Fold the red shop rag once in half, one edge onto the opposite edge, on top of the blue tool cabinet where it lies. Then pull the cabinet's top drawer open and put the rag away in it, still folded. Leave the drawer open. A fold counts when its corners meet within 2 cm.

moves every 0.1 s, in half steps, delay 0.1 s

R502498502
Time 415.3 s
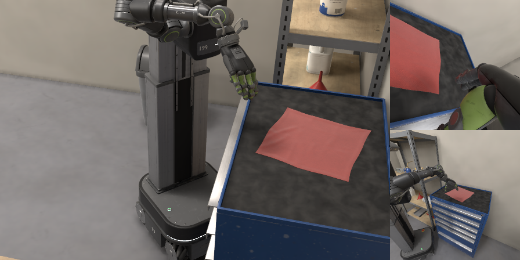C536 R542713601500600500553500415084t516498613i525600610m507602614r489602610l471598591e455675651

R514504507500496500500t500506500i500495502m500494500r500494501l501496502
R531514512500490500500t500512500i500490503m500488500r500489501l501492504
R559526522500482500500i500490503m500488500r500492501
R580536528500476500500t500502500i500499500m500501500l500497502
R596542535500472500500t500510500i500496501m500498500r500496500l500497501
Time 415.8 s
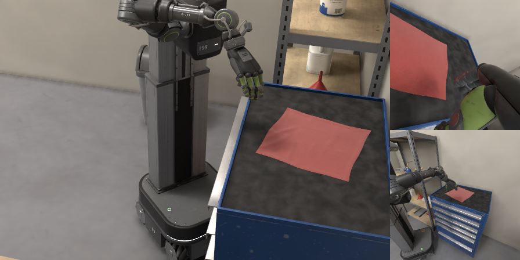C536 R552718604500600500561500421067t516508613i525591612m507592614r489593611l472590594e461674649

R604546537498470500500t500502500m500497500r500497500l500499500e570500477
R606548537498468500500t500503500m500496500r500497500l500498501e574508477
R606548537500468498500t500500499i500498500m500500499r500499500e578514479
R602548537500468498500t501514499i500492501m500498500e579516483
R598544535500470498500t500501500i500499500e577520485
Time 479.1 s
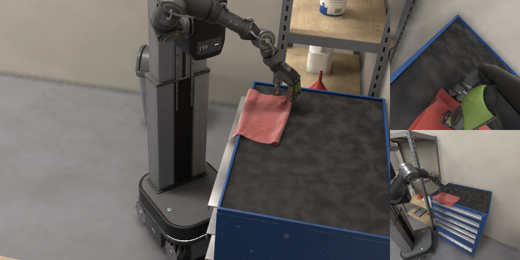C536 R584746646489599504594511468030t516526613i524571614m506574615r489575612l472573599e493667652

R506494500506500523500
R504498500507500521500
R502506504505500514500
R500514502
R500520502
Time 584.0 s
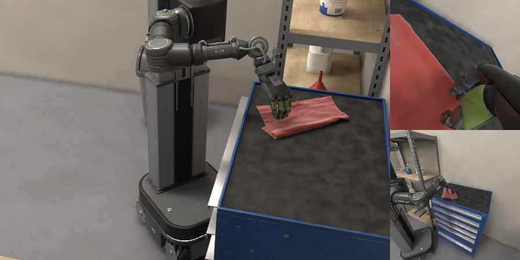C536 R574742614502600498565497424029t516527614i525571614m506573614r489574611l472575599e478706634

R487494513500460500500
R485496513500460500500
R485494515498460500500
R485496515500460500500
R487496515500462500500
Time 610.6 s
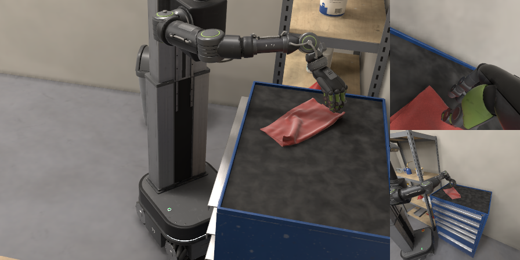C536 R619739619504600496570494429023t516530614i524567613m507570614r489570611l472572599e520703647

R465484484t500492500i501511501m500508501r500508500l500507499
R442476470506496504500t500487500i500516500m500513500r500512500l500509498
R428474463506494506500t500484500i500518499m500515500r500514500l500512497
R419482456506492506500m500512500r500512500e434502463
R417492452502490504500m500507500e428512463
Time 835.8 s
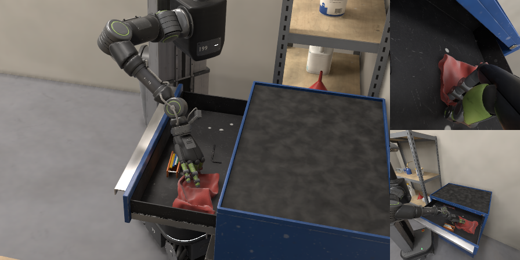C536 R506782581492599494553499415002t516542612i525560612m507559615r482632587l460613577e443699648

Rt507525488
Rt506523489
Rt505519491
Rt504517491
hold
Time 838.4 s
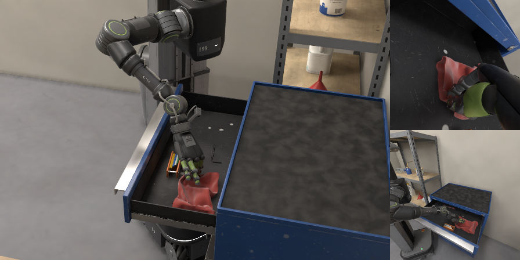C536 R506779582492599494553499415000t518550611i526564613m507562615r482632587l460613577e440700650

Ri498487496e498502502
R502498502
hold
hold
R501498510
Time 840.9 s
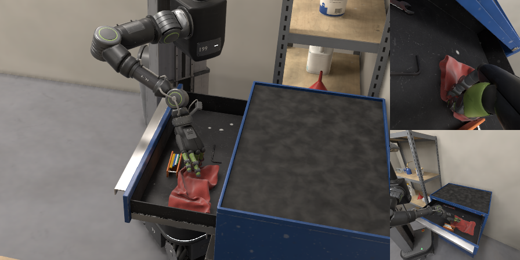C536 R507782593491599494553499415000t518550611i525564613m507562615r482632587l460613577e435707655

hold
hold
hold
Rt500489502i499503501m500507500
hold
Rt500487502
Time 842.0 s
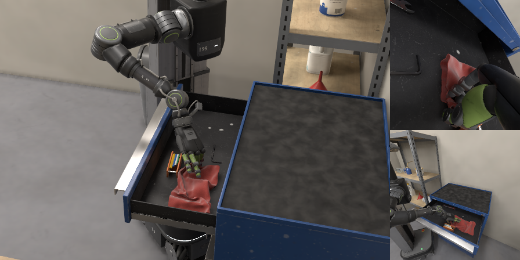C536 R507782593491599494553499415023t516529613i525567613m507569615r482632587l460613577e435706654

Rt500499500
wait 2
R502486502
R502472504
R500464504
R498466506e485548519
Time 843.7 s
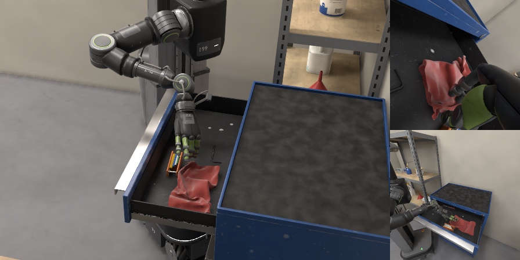C536 R505772597493599485516486402024t516528613i525568613m507569615r482632587l460613577e431714658

R495500516488538495500
R495500514488538495500
R497498514488538495500
R497498514488538495500
R497500514488536495500
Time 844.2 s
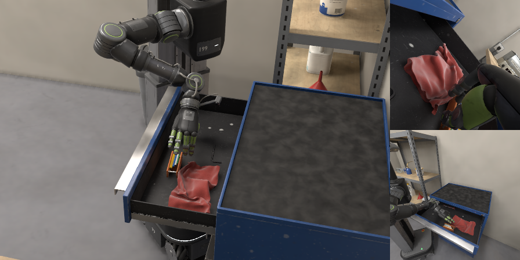C536 R503772600491597477484476404024t516528613i525568613m507569615r482632587l460613577e441701650

R497500514488532495500
R499500510492526495500
R499498508494518498500
hold
hold
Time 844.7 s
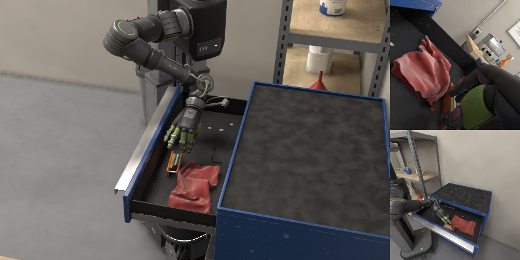C536 R503772602489596473465471411024t516528613i525568613m507569615r482632587l460613577e448697645

hold
R499500508500498506500
R499504518501498514500
R496508530500496524500
R496510536502494530500
R493510542502492534500e558478480
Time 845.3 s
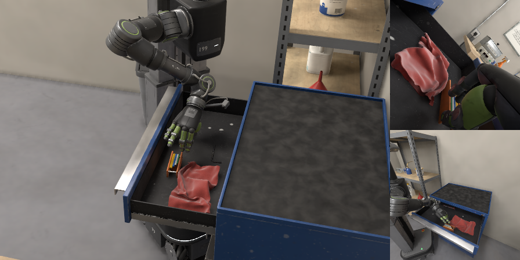C536 R501773605479594473470467410024t516528613i525568613m507569615r482632587l460613577e454695642

R493512544502492536500e572472479
R493512542502492536500e581472482
R493512538502492532500e579480485
R494508530502494526500e567484493
R496506524501496518500e548492495
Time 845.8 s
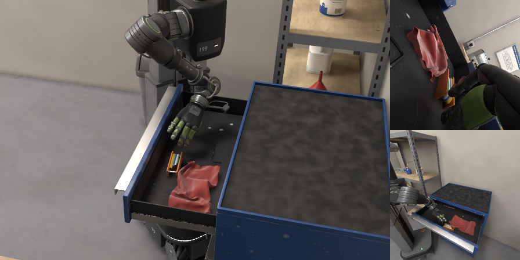C536 R499776615456585471487462408024t516528613i525568613m507569615r482632587l460613577e471689638

hold
R500500506500500504500
hold
hold
hold
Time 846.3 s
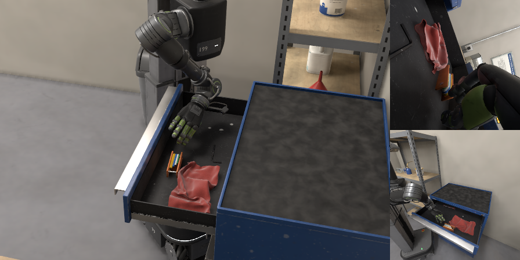C536 R498776617451582471490461408024t516528613i525568613m507569615r482632587l460613577e475689638

Rt500478500i500489498m500493500
Rm500488496
Rt500480500m499488496
Ri500496499m499488495
Rm499492497
hold
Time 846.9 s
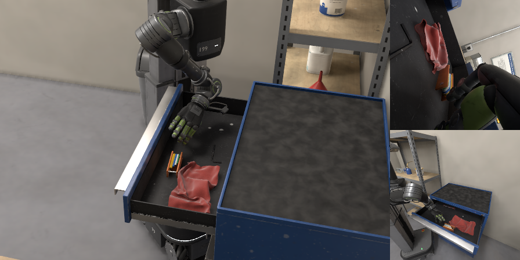C536 R498776617451582471490462408033t516506614i525557611m506555610r482632587l460613577e475689638

hold
hold
Ri500499500
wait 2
R502492494504498494500
R505486486509494489500
R508478474513492481500
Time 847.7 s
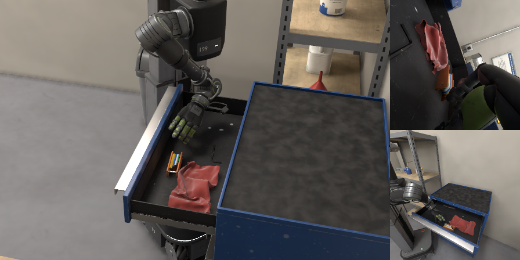C536 R498776616453584472490463407032t516506613i525556611m505551609r482632587l460613577e471687639

R510474469518490477500
R515472463520488473500
R517474463520486473500
R520478465516480477500
R520486473513474483500
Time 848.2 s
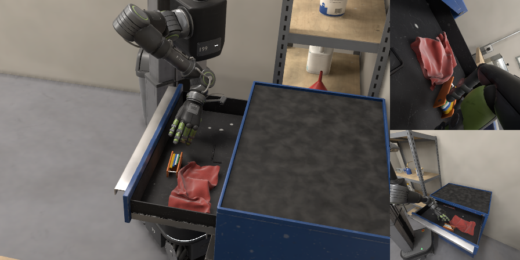C536 R502770608473595483493480402032t516506613i525556611m505551609r482632587l460613577e452684648

R522492477509468489500
R521498479505466490500
R521500481503464492500e469512518
R523502482503464492500e471512516
R523504482504462494500
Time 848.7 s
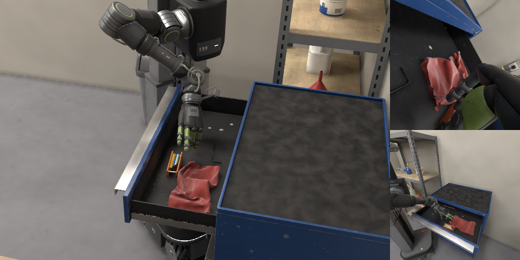C536 R507770602486598483519486403032t516506613i525556611m505551609r482632587l460613577e443686653

R523504482504462494500
R523504482504462494500
R523506482505464492500
R523508482504464494500
R525510482502464494500
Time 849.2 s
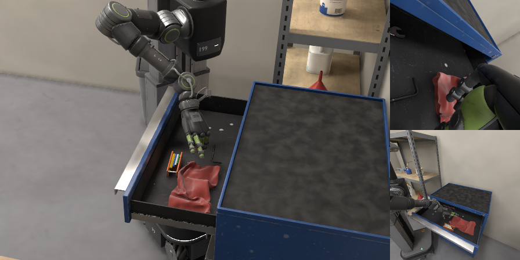C536 R513771597497599485548488413032t516506613i525556611m505551609r482632587l460613577e442686654

R527510482500462496500
R525514482500462498500
R523514484502464498500
R523514486502468498500
R521510487500474498500
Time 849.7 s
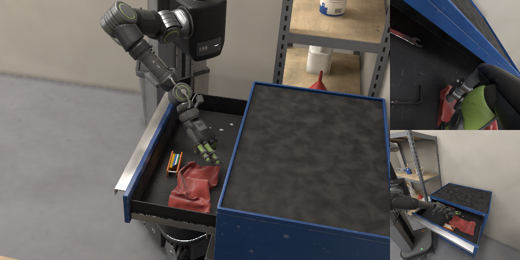C536 R519775593503599486572488432032t516506613i525556611m505551609r482632587l460613577e450683650

R515506491500482500500
R508502497500490500500
hold
hold
hold
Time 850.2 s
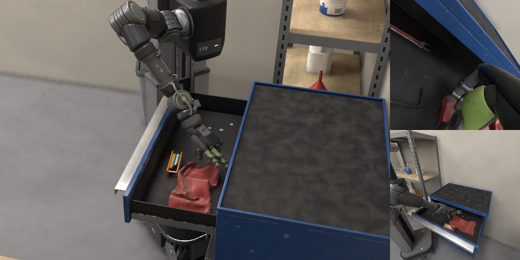C536 R521776591505599487580488441032t516506613i525556611m505551609r482632587l460613577e454682648

R502506498
R504514494
R505518490
R503514490
R501510488
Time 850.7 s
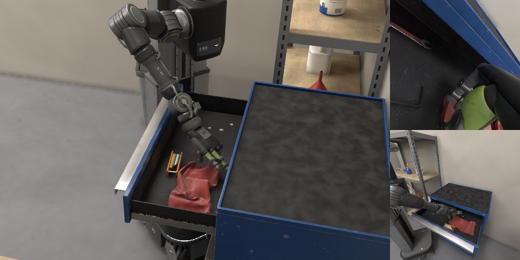C536 R522779590505599487580488441032t516506613i525556611m505551609r482632587l460613577e454685646

R501506490
R499506492
R498506494
R498508494
R500506496
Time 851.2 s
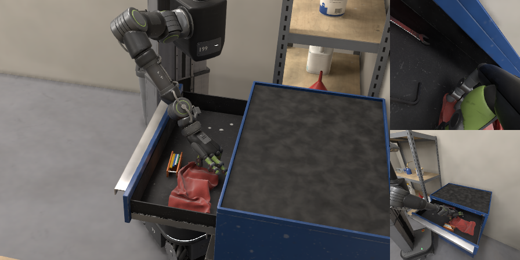C536 R522781587505599487580488441032t516505613i525556611m505551609r482632587l460613577e455687644

hold
R500506500
Rt500501500
Rt500502500
Rt500504500
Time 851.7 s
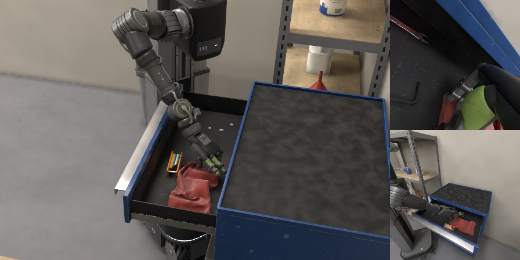C536 R522781587505599487580488440033t516504613i525556611m505551609r482632587l460613577e456687644

Rt501505500i500510502m501510504
Rt501506500i499510502m500509503
R500504500t501506500i499511502m500510503
Ri499513501m500509502
Rt500504501i500513501m500510502
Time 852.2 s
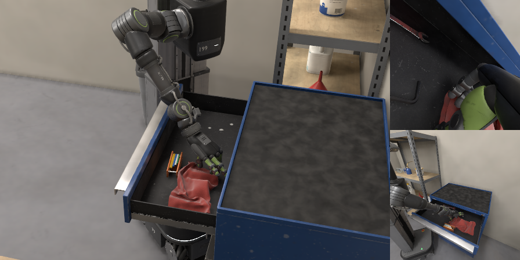C536 R521781586505599487580489440041t516507613i524568613m506562613r482632587l460613577e456686644

Rt500502501i501514500m500510502
Rt500501501i501511500m500510501
Rt500499501i501507500m501510501
Rt500497501m501510501
Rt500496500m501510500
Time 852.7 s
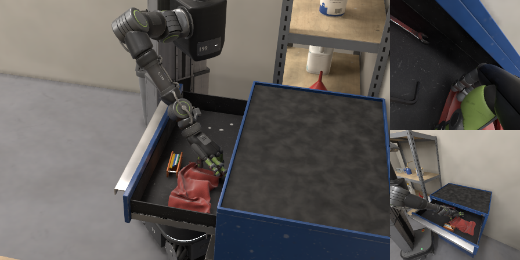C536 R522781586505599487580489441056t516507614i525582614m506577615r482632587l460613577e456686644

Rt501495499m500510500
Rt501494498m500508499
hold
hold
hold
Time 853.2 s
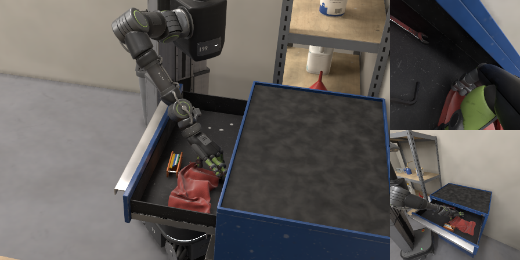C536 R522781586505599487580488441065t516504613i525582614m507588614r482632587l460613577e456687644

R500506502502500502500
R500508502506502506500t500498500
R500508502507502509500
R502508500507502511500t499498500
R500508500507500511500t500498499
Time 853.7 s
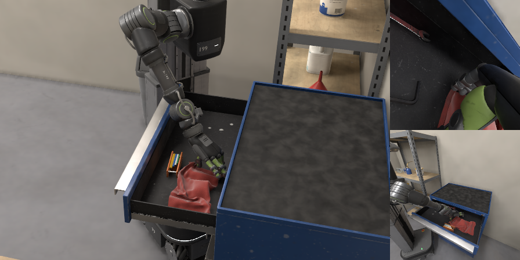C536 R522782586500600492580495440067t516502613i525582614m507588614r482632587l460613577e465682643

R500508500505500508500
R500504500504500506500
R500502502
hold
Rm500501501
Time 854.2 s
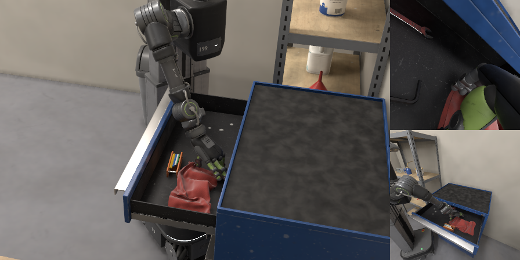C536 R522782586495600494580500440069t516501612i525582614m507588614r482632587l460613577e473679643

hold
hold
R500492502m499501501
R502480504
R502470504
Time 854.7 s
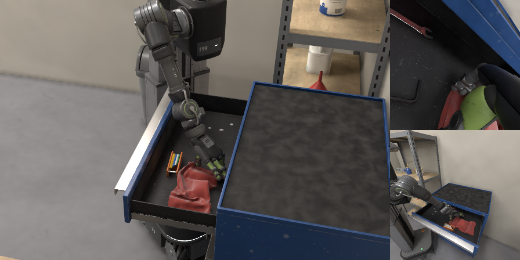C536 R522781586495600494580500439069t516500612i525583614m506589615r482632587l460613577e473677644

R501468508i500502500m500499499
R500468506
R499470508500502500500m501499499
R495474508500506498500
R491480511498512498500
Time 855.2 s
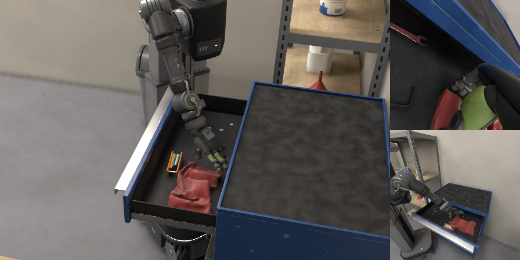C536 R522774587495600494579500438070t516500612i525584613m506588614r482632587l460613577e476671648

R483486517494522496500
R474488522492530495500e399518513
R470488528492536493500e384534518
R468488530492538493500e394542521
R470492532492538493500e406548524
